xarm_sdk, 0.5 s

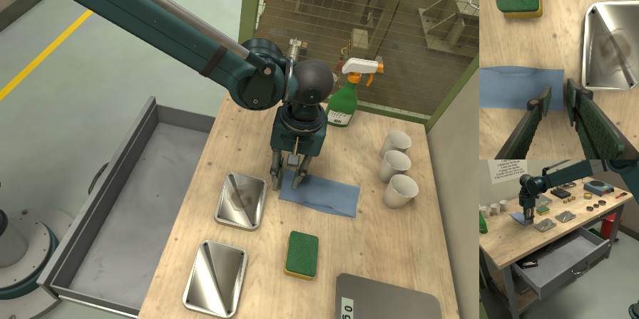R 648 835 183, 4 4 -100, -73 -68 -5, 33. Camera 974 412 870, -49 39 -78, 53 84 9
arm.set_servo_cartesian([647.8, 834.8, 183.3, -177.0, 0.3, -46.7])
arm.set_gripper_position(172)

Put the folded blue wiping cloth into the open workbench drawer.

arm.set_servo_cartesian([647.6, 834.8, 174.8, -176.7, -0.2, -46.8])
